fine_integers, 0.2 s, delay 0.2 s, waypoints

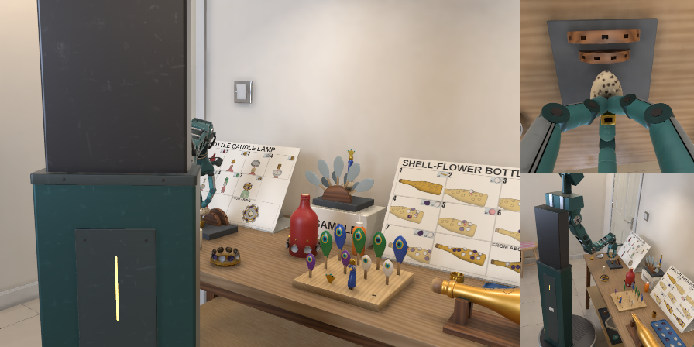R 585 -75 100, -1 -7 -100, -96 -26 2, 8, tips 0 -7 152, 7 4 152, -18 11 152. Base. Camera -835 -166 424, 99 -7 -16, -6 -100 2
58520,-7537,9958,24524,-18706,536,784,0,-739,15166,711,411,15154,-1824,1053,15243,0,0,0

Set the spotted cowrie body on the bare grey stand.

58520,-7537,8958,24680,-18708,444,0,-100,-122,14850,-289,310,14744,-19,450,14438,42,0,0
